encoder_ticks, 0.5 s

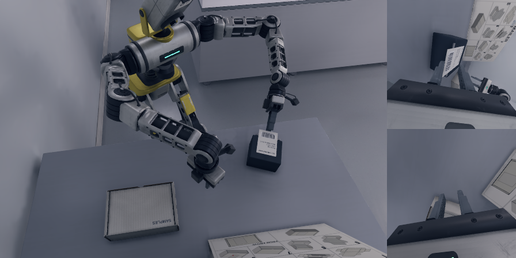R joints 110 21 -115 51 -64 89 -72, 587 -203 149, 0 0 -100, 99 14 0, 30. L joints 91 62 -104 100 124 -20 -131, 553 173 96, 54 -69 -48, 30 -38 88, 33. Torso joints 289. Base. Camera 808 -423 887, -45 35 -82, 60 80 1
3305,2286,736,2628,1318,3059,1224,30,3082,2751,868,3187,3458,1819,561,33,289,0,0,2048

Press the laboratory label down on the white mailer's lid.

3306,2289,736,2634,1318,3058,1226,30,3077,2776,879,3202,3462,1810,550,25,289,0,0,2048
